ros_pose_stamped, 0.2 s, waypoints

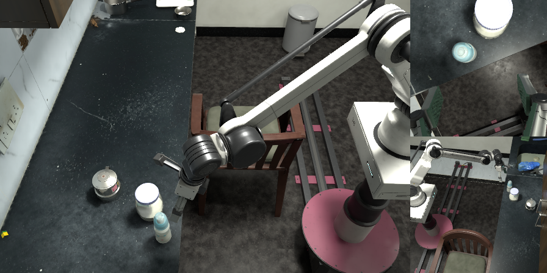R 791 311 1026, 25 -8 -96, -24 -97 2, 101. Camera 711 832 1915, 1 -65 -76, -100 -2 0
pose: {position: {x: 0.7914, y: 0.3110, z: 1.0259}, orientation: {x: 0.984, y: -0.117, z: 0.131, w: 0.025}}
gripper: {position: 0.1006}

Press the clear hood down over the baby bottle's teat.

pose: {position: {x: 0.7851, y: 0.3087, z: 1.0300}, orientation: {x: 0.984, y: -0.117, z: 0.129, w: 0.026}}
